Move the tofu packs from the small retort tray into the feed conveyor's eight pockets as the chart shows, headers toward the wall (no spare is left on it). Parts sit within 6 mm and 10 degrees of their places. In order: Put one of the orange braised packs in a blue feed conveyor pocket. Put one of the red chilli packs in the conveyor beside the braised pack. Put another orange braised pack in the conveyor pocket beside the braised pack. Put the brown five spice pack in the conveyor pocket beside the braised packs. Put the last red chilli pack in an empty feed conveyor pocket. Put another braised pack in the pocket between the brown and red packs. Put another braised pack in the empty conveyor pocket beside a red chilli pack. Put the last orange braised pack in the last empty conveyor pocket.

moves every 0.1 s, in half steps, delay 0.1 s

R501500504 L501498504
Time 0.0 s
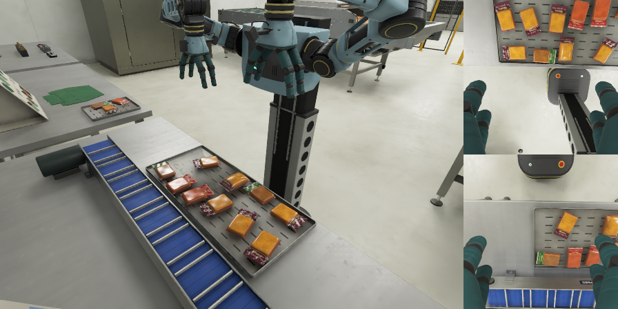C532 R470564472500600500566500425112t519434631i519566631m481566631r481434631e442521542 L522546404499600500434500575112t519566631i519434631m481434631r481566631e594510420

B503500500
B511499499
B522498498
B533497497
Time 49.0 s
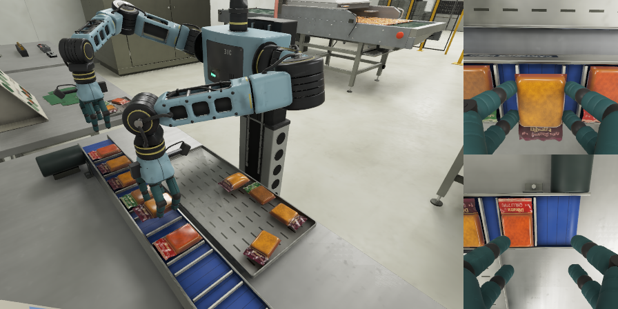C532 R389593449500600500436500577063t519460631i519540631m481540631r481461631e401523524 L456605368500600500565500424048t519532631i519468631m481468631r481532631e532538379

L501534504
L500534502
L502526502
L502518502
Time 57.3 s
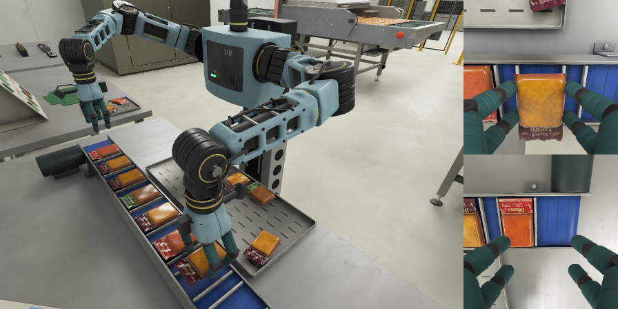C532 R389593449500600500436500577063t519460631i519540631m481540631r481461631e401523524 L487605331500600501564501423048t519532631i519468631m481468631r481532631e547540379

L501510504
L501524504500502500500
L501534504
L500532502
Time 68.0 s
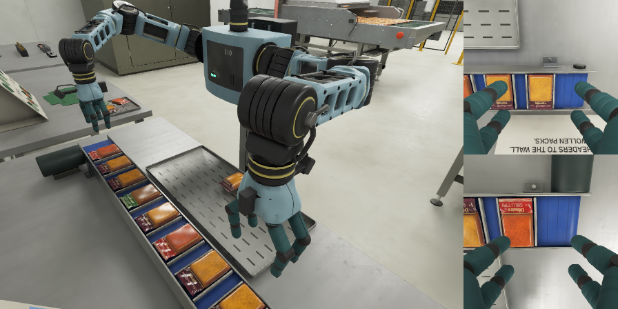C532 R389593449500600500436500577063t519460631i519540631m481540631r481461631e401523524 L510582320500600500563500423071t519544631i519457631m481457631r481543631e556537381

hold
hold
hold
hold
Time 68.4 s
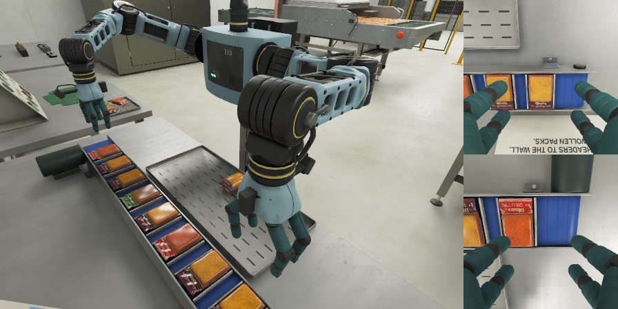C532 R389593449500600500436500577063t519460631i519540631m481540631r481461631e401523524 L510583320500600500563500423071t519544631i519457631m481457631r481543631e556537381

hold
hold
hold
hold
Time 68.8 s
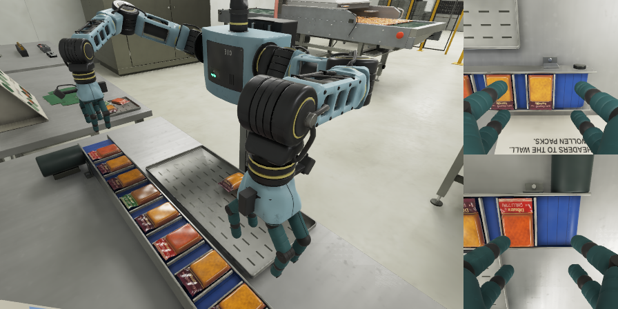C532 R389593449500600500436500577063t519460631i519540631m481540631r481461631e401523524 L510583320500600500563500423071t519544631i519457631m481457631r481543631e556537381

done
